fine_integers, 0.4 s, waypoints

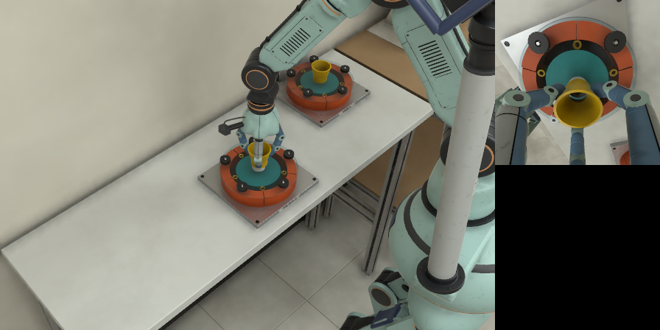R 399 136 934, 0 0 -100, 54 -84 0, 39, tips 0 -27 146, 24 14 146, -24 13 146. Base. Camera -186 945 1932, 42 -55 -72, -79 -61 1
39918,13646,93365,-30127,-8867,22,3852,0,-2657,14606,2439,1397,14580,-2352,1345,14622,0,0,0

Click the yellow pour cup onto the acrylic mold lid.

39890,13697,92982,-30126,-8865,21,1626,0,-948,13875,433,236,13556,-315,-5,13614,-4,22,0
